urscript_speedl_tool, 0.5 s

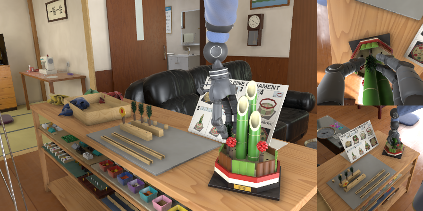R 218 312 828, 15 98 -9, 64 -3 77, 28, tips 0 -25 176, 15 25 178, -15 25 178. Camera 476, -1 25 97, 100 4 0

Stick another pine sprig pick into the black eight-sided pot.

speedl(in_tool([0.000, 0.000, 0.000, 0.00, 0.00, 0.00]), a=5)
rq_move(190)
set_thumb([0.000, -0.011, 0.000])
set_index([0.000, 0.003, 0.000])
set_middle([0.000, 0.006, 0.000])
